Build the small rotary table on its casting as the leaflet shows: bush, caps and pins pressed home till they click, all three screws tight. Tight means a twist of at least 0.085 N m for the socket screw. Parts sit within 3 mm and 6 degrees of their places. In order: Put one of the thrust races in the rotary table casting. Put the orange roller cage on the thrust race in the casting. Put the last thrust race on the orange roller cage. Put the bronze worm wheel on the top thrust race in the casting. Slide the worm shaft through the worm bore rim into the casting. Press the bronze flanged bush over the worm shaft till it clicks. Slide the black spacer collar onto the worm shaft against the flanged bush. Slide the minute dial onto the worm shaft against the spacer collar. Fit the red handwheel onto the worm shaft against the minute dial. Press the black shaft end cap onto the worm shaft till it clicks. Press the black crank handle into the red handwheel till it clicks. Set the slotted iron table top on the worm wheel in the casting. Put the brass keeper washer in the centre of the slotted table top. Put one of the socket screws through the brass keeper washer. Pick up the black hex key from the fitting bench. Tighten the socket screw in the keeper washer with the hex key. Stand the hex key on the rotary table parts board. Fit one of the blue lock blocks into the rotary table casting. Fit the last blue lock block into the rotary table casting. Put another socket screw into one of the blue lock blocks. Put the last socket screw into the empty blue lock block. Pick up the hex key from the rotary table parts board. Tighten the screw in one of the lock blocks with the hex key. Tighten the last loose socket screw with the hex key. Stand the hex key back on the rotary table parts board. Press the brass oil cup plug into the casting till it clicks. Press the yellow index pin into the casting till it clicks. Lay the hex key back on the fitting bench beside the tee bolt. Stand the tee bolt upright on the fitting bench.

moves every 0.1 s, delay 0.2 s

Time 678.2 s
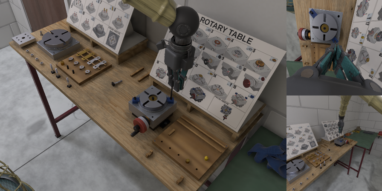C546 R527649414500600500583500555004e421536422

R498500500500509500500
R499500500500510500500
R499500500501510500500
R498500500501509500500
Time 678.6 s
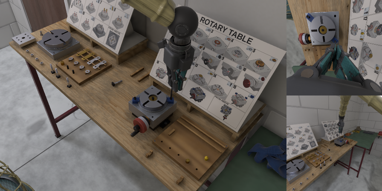C546 R527649414500600500591500542004e420537423

R498500500500508500500
R499500500500506500500
R499500500500504500500
hold
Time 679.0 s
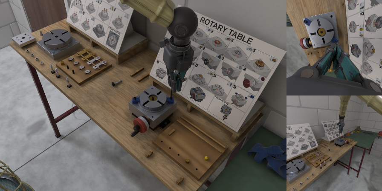C546 R526649413500600500596500529004e419538425

hold
hold
R500500499
hold
hold
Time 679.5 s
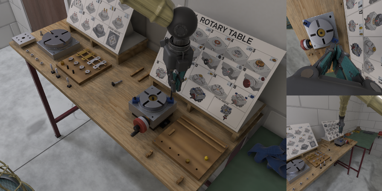C546 R526649413500600500597500526004e419538426

hold
R499500500499502500500
R499500500499505500500
R499500500499508500500
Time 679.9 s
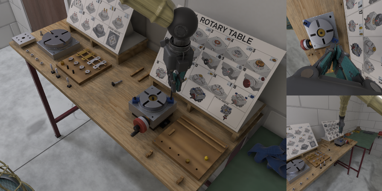C546 R526650413500600501597500526004e419538425

R498501499500512500500
R498501499500516500500
R497501500499518500500
R497501501499518500500
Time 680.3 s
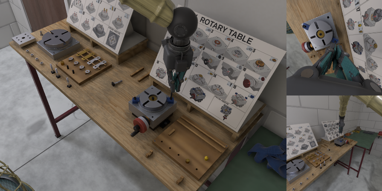C546 R526650413499600501599500514004e419539427

R497501501499518500500
R497501501499519500500
R497501501499519500500
R497501501499519500500
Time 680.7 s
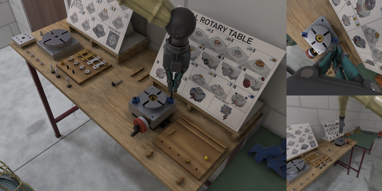C546 R525650413500600500599500487004e417542431

R497501502500519500500
R497501502500519500500
R498500502500518500500
R498500502500518500500
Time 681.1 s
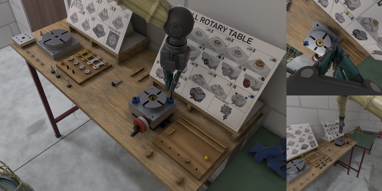C546 R523650414500600500591500459004e415545435

R497500502500519500500
R497500502500519500500
R498501502500518500500
R498501502500518500500
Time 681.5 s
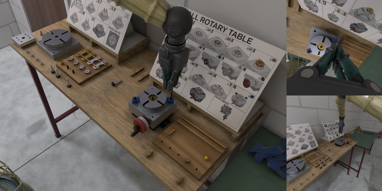C546 R522650414500600500576500435004e413548438

R498501502500519500500
R498501502500519500500
R498501502500518501500
R499500503500518501500
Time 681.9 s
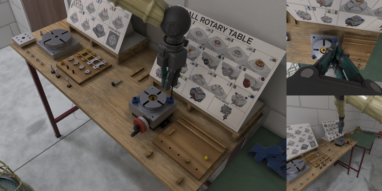C546 R522650415500600500555500416004e411551441

R499500503500519501500
R499500503500519500500
R498501503500518500500
R499500503500518500500
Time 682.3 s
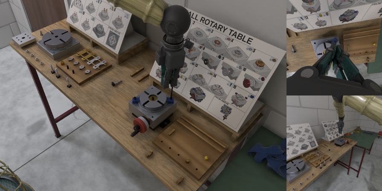C546 R521650416500600500529500404004e411554444

R499500503500518500500
R500500502500519500500
R499500502500519500500
R500501502500518500500
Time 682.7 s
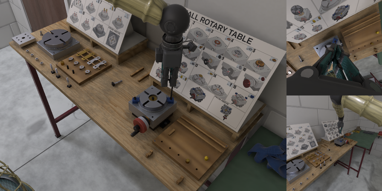C546 R521650417500600500502500400004e409557446

R500501503500518500500
R500501503500519500500
R500501503500519500500
R500500502500518500500
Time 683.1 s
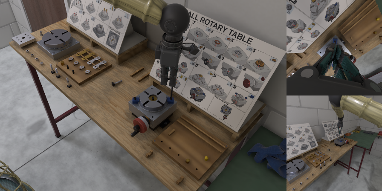C546 R521650418500600500473500404004e409560448

R500500502501517501500
R501500502501516501500
R501500502500514500500
R500500502500510500500
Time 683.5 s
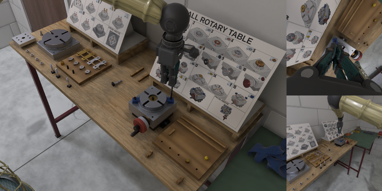C546 R522650419500600500448500415004e408563450

R500500501500506500500
hold
hold
R499500501500502500500
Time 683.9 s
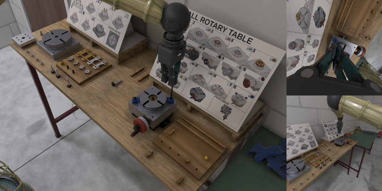C546 R522650420500600500435500424004e409565451

R499501501500504500500
R500501501500508500500
R501501501501512501500
R501501502501516501500
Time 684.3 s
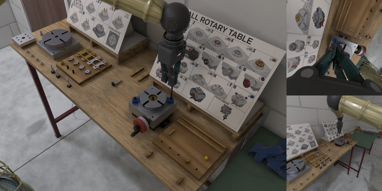C546 R522650420500600499432500427004e408565451

R502501502500518500500
R502501502500518500500
R502501502500519500500
R501501501501519500500
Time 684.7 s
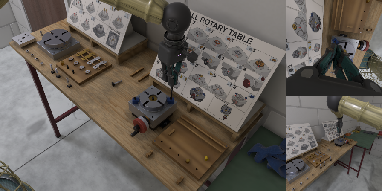C546 R523650420500600500418500443004e409568451

R501501501501519500500
R502501501500519500500
R502501501500519500500
R502501501500519500500
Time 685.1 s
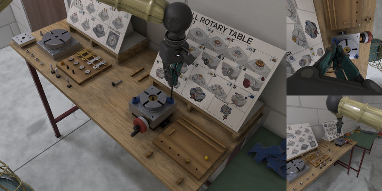C546 R524650421500600500405500469004e409570452

R502501501500518500500
R502501500500519500500
R502501500501519500500
R502501500501519500500
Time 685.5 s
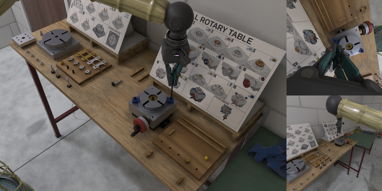C546 R525650421500600500400500496004e410573453

R502501500500519500500
R502501500500519501500
R502501499500519501500
R502501499500519500500
